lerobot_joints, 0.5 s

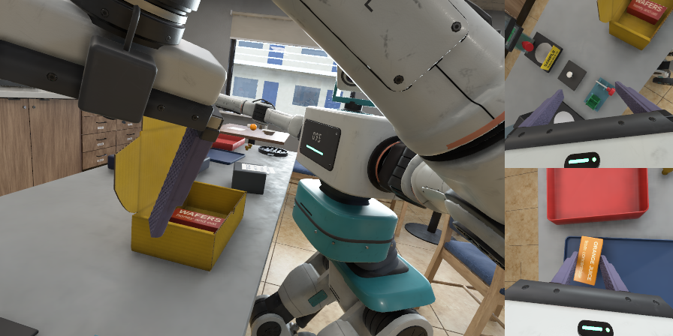R joints 104 72 -99 35 -107 83 -93, 388 -820 41, 1 -35 -94, -83 52 -20, 54. L joints 103 60 -69 73 99 -103 -54, 537 392 198, 28 -27 -92, -92 -34 -18, 128. Torso joints 203. Base. Camera 447 631 319, -22 -94 -25, -97 19 14
{"right_j1.pos": 104.3, "right_j2.pos": 72.0, "right_j3.pos": -99.4, "right_j4.pos": 34.9, "right_j5.pos": -107.2, "right_j6.pos": 83.0, "right_j7.pos": -93.3, "right_grip.pos": 42, "left_j1.pos": 103.4, "left_j2.pos": 60.1, "left_j3.pos": -69.2, "left_j4.pos": 72.7, "left_j5.pos": 98.9, "left_j6.pos": -102.8, "left_j7.pos": -54.2, "left_grip.pos": 100, "t1.pos": 203.0, "forward.pos": 0.0, "left.pos": 0.0, "turn_left.pos": 0.0}

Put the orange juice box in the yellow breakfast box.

{"right_j1.pos": 114.3, "right_j2.pos": 87.0, "right_j3.pos": -94.5, "right_j4.pos": 64.8, "right_j5.pos": -108.4, "right_j6.pos": 97.3, "right_j7.pos": -90.0, "right_grip.pos": 34, "left_j1.pos": 103.4, "left_j2.pos": 60.2, "left_j3.pos": -69.2, "left_j4.pos": 72.7, "left_j5.pos": 98.9, "left_j6.pos": -102.8, "left_j7.pos": -54.3, "left_grip.pos": 100, "t1.pos": 203.1, "forward.pos": 0.0, "left.pos": 0.1, "turn_left.pos": 0.0}
